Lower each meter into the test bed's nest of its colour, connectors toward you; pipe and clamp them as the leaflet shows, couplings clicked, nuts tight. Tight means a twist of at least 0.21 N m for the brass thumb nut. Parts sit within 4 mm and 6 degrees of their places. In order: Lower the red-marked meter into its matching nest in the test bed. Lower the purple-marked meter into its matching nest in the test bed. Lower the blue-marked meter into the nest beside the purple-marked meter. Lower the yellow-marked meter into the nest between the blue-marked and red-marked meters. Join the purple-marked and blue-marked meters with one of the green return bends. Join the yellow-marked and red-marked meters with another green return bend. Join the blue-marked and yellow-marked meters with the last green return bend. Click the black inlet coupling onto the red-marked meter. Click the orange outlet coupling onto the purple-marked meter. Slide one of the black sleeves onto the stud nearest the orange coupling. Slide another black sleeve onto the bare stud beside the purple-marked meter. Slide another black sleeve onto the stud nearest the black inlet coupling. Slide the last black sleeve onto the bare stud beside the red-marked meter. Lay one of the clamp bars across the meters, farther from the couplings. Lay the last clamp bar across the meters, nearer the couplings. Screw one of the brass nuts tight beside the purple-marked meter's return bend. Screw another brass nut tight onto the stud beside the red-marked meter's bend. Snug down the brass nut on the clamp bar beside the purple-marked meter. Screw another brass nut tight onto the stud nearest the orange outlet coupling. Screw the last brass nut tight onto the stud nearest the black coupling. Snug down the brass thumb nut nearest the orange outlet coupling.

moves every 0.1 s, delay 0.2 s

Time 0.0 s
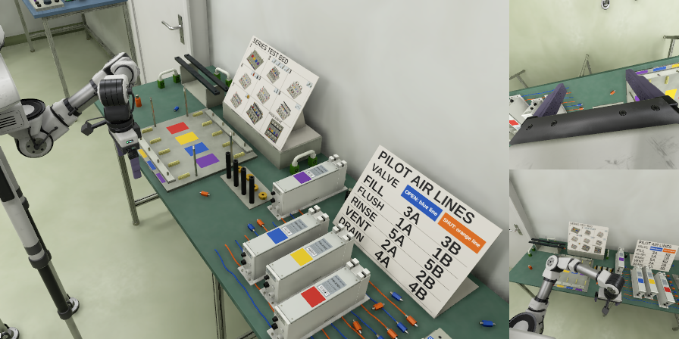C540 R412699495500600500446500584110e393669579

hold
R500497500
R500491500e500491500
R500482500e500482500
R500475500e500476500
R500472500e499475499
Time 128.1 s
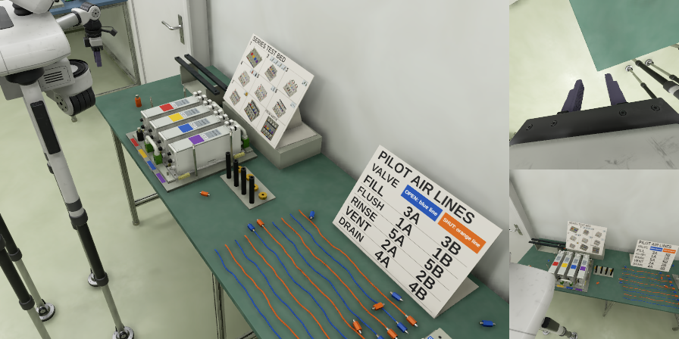C540 R325730715495600494542497409040e281680640

B500506500
hold
hold
hold
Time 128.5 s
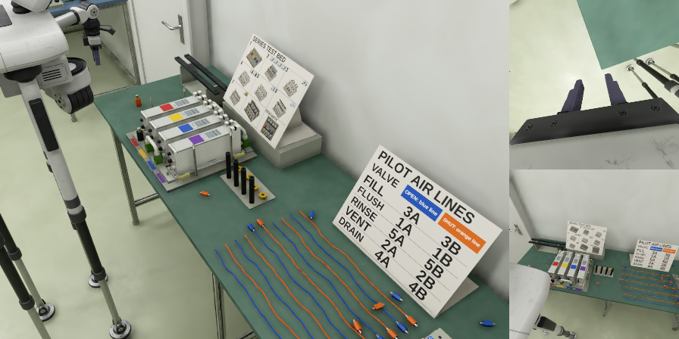C540 R323730718495600494542497409040e279680644

hold
hold
hold
R505495497500504500504
R512491493500508499500
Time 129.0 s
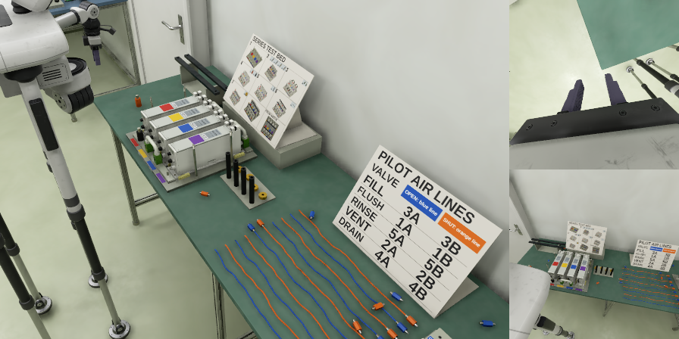C540 R323730718495600495542497409040e279680644

R524497486500517498500
R535508479500525498500
R545516473500533497500
R551519469500537497500
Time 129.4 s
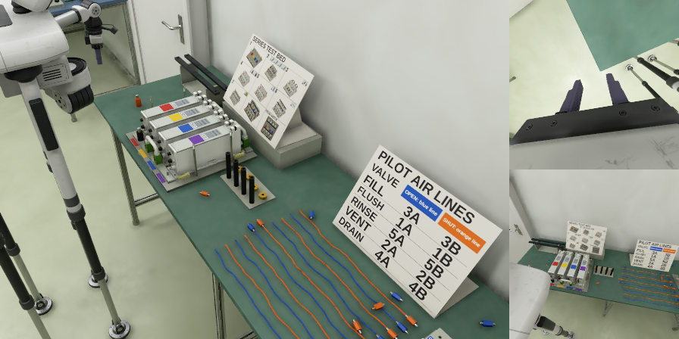C540 R328729715495600495531497405044e279679644

R553519468500539497500
R554519468500539497500
R551520469500538497500
R547521471501534498500
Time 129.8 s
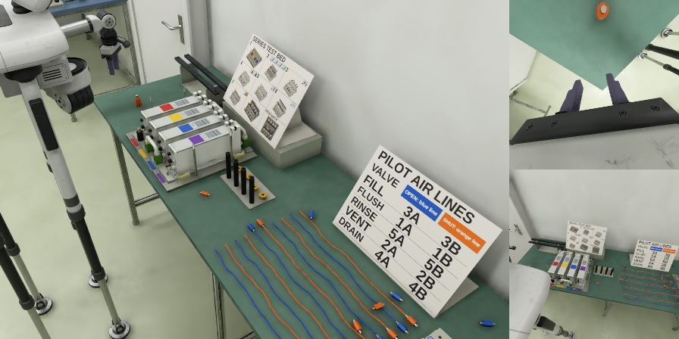C540 R348736703497600498481497402044e280684646

R535522479501525498500
R522522487500516499500
R510519494500508499500
R504514497
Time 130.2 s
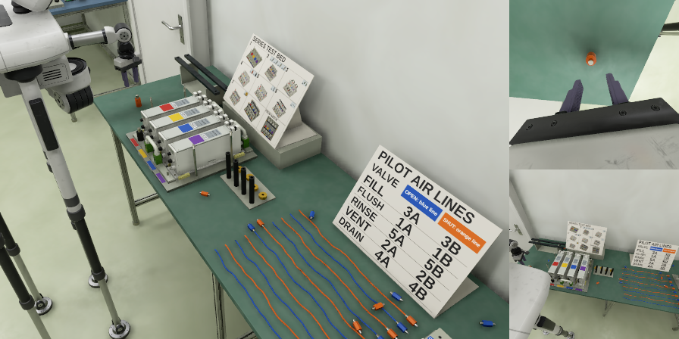C540 R366744691499600500438499422044e285689652

hold
R500502500
hold
hold
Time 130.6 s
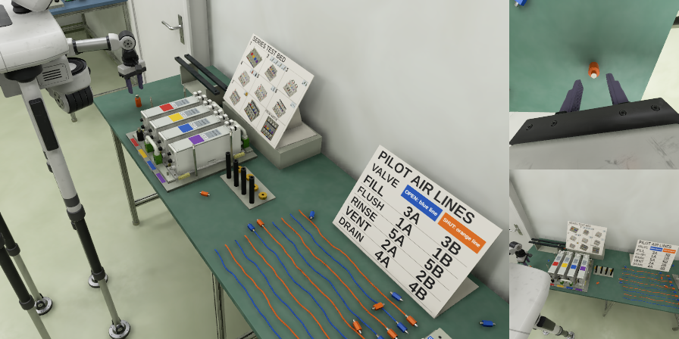C540 R369750690500600500432500426044e286692653

R500507500
R500514500
R500518500
R500519501
R500520501
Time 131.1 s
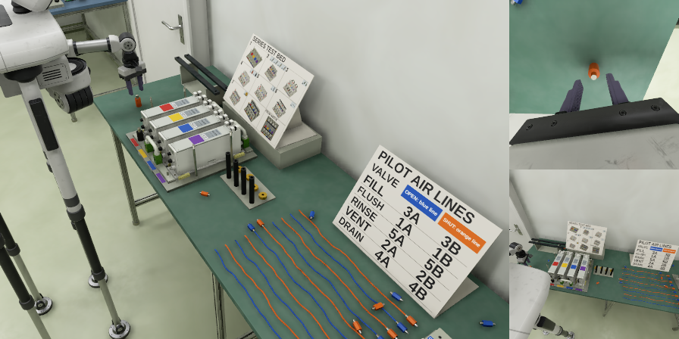C540 R369754690500600500433500426044e286694653

R500519500
R500515500e499511499
R500510500
R500505500
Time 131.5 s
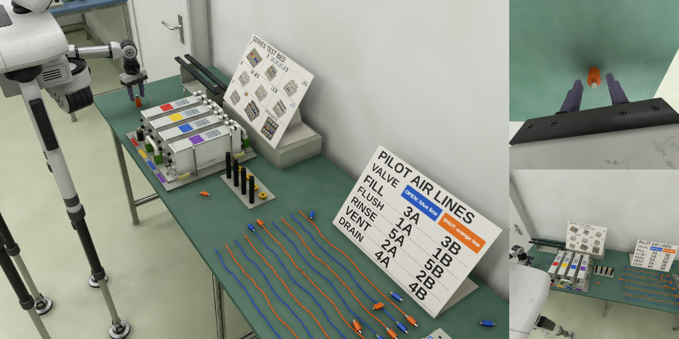C540 R369761690500600500433500426044e287697653

hold
hold
R500500500500500500460
R500500500500500500460
R500500500500500500460
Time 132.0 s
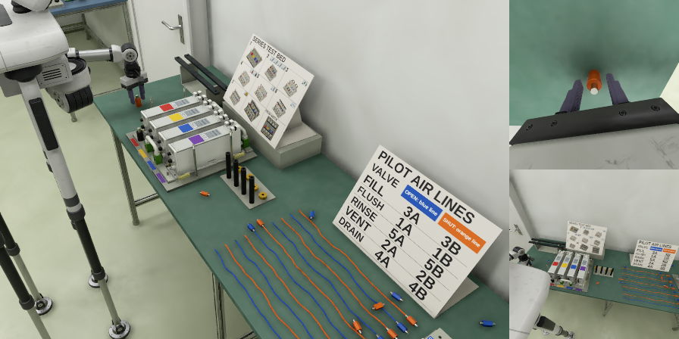C540 R369764690500600500433500426044e287699653

hold
R500500500500500500466
hold
R500498500
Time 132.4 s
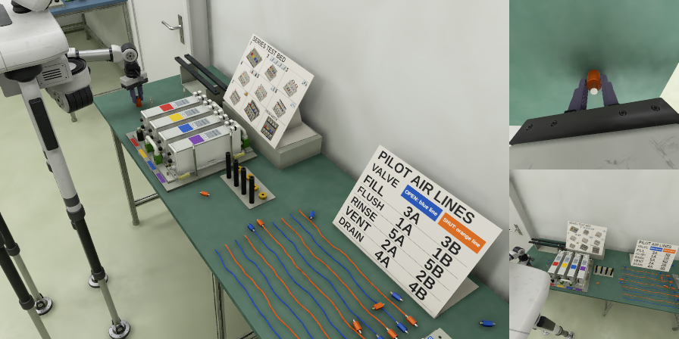C540 R369764690500600500433500426024e287699653

R500488500
R502475499500501500500
R505461496500502500500
R509452493500504500500
R515451488500507500500
